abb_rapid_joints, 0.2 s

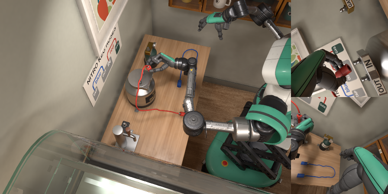R joints 108 32 -53 105 -110 115 -119, 479 -91 424, 0 0 -100, 100 0 0, 96, tips 15 -12 123, 21 106 124, 4 106 125, -13 107 122, -28 104 102. L joints 95 32 -88 97 0 -87 11, 677 172 293, 52 84 -18, -86 51 -10, 19, tips 16 -30 124, 25 -64 125, 7 -64 125, -10 -43 56, -22 -42 51. Torso joints 203. Base. Camera 191 835 1441, 31 -38 -87, -83 -56 -5
T_ROB_R: MoveAbsJ [108.5,32.0,-53.1,105.1,-109.7,114.8,-119.1], vmax, fine, tool0;
T_ROB_R: g_MoveTo 96.0;
T_ROB_R: Set_thumb [15.0,-11.9,123.1];
T_ROB_R: Set_index [21.1,105.6,124.2];
T_ROB_R: Set_middle [4.0,106.2,125.3];
T_ROB_R: Set_ring [-12.5,106.7,121.6];
T_ROB_R: Set_little [-28.1,104.4,102.2];
T_ROB_L: MoveAbsJ [95.1,32.1,-88.1,97.4,0.5,-86.6,10.8], vmax, fine, tool0;
T_ROB_L: g_MoveTo 18.8;
T_ROB_L: Set_thumb [16.1,-29.9,123.9];
T_ROB_L: Set_index [24.8,-63.6,125.1];
T_ROB_L: Set_middle [6.6,-63.8,125.0];
T_ROB_L: Set_ring [-10.4,-43.1,55.6];
T_ROB_L: Set_little [-21.9,-41.6,50.6];
Set_torso [203.4];
Set_base [0.0,0.0,0.0];

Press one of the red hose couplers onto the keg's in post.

T_ROB_R: MoveAbsJ [108.4,32.0,-53.1,105.1,-109.7,114.8,-119.2], vmax, fine, tool0;
T_ROB_L: MoveAbsJ [96.1,30.5,-91.3,93.1,-2.6,-82.5,5.9], vmax, fine, tool0;
T_ROB_L: g_MoveTo 4.0;
T_ROB_L: Set_thumb [20.2,-67.2,106.2];
T_ROB_L: Set_index [21.1,-44.0,117.3];
T_ROB_L: Set_middle [5.3,-45.0,116.1];
T_ROB_L: Set_ring [-10.7,-43.4,55.3];
T_ROB_L: Set_little [-21.3,-41.2,51.4];
